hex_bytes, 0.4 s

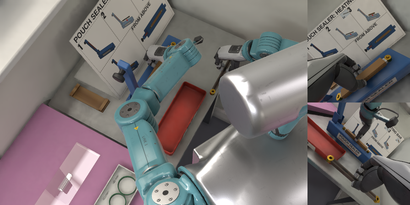R 236 1223 703, 0 100 0, -87 0 49, 9, tips 15 34 124, 22 57 125, 4 58 125. L 12 1213 713, 4 100 7, 88 0 -48, 17, tips 15 -30 124, 20 -62 125, 4 -62 125. Base. Camera 1294, -1 91 42, 100 1 0

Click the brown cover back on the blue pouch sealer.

800800800800800800FFF8008008008008008008008008008098037A4800800800FA0800800800800800800800800800800800800
